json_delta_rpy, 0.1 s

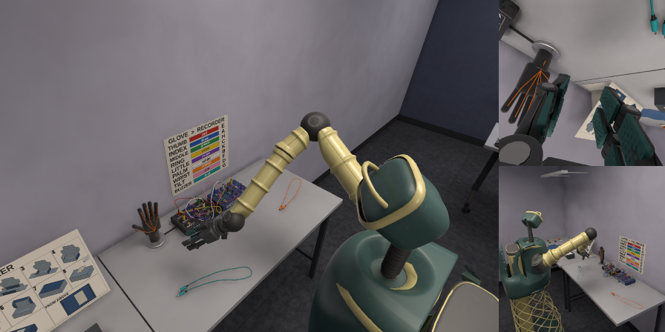R 724 160 198, 61 50 -61, -63 78 0, 42. Base. Camera -9 565 1152, 58 -58 -58, -70 -72 3

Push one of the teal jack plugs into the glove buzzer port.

{"arm": {"position": {"x": -7.7, "y": 3.2, "z": -2.0}, "rotation": {"roll": 1.0, "pitch": -1.0, "yaw": 3.6}}}
